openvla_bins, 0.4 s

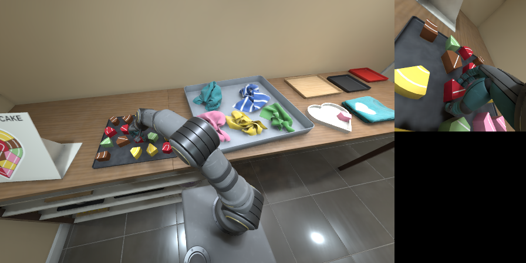R -303 30 686, -1 61 79, -91 -33 25, 49, tips 12 8 104, 18 70 106, 3 70 105. Base. Head -10 52. Camera 596, 0 -62 -79

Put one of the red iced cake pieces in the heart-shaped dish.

128 128 128 128 128 128 124 128 133 129 128 125 128 128 124 128 128 128 128 128 128
